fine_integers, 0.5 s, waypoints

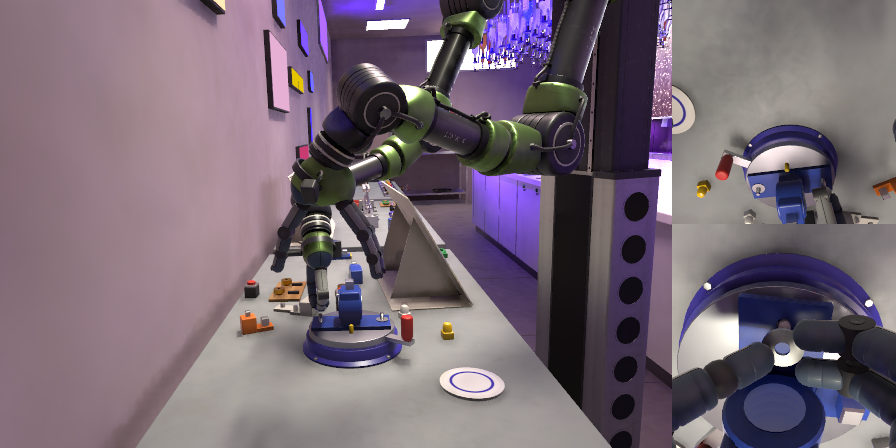R 564 75 78, 1 5 -100, -9 -99 -5, 10, tips 0 -14 130, 12 13 131, -12 13 131. L 600 320 233, 0 0 -100, 86 -50 0, 126, tips 0 75 145, 12 -74 147, -12 -74 147. Base. Camera 743 989 415, -23 -96 -18, -97 24 -4
56419,7547,7756,-30864,1412,-49,990,0,-1390,12973,1152,1318,13091,-1151,1301,13116,60045,32028,23301,-27238,-15648,26,12610,0,7518,14543,1152,-7409,14653,-1151,-7409,14653,0,0,0

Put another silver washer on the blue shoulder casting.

56539,7360,6877,-30864,1413,-47,0,0,-1004,12757,1151,1010,12955,-1152,1097,13047,60045,32043,23296,-27230,-15643,20,12610,0,7519,14542,1151,-7410,14652,-1151,-7410,14652,9,3,0
